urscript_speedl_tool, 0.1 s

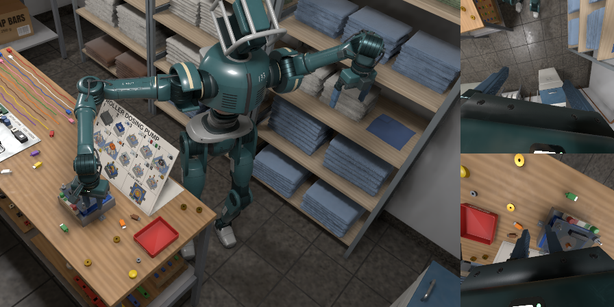R -325 1195 837, 0 100 0, -99 0 11, 32. L 497 816 1064, 0 100 0, 91 0 41, 110. Base. Camera 2206, 9 72 69, 99 -12 0

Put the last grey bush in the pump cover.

speedl(in_tool([0.150, -0.216, 0.062, 0.00, -0.01, -0.59]), a=5) # right
rq_move(181) # right
speedl(in_tool([0.000, 0.000, 0.000, 0.00, 0.00, 0.00]), a=5) # left
rq_move(0) # left
set_base([0.000, 0.000, 0.00])
